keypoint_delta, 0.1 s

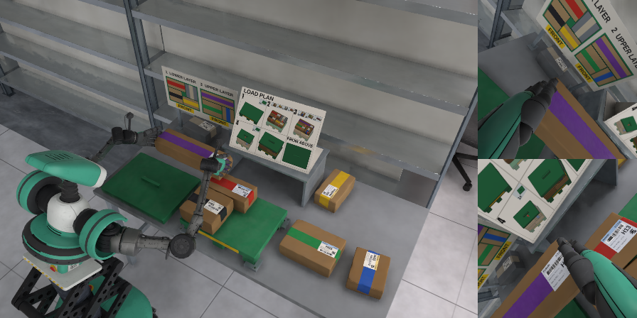R -169 1341 1395, -53 37 76, 75 63 21, 30, tips 56 104 74, 27 144 96, 4 154 102, -18 145 97, -40 123 85. L -394 1353 1530, 94 30 -13, 4 -50 -87, 30, tips 56 -104 74, 27 -144 97, 4 -153 102, -18 -145 97, -40 -123 85. Base. Camera 1643, -2 70 72, 100 3 0

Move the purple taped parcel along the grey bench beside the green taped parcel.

R491505510499494498473477496t501500500i499488512m501490510r501490510l500494506 L512504494497494497504481470t501500500i500513513m500511510r502508508l501506506 B492451491
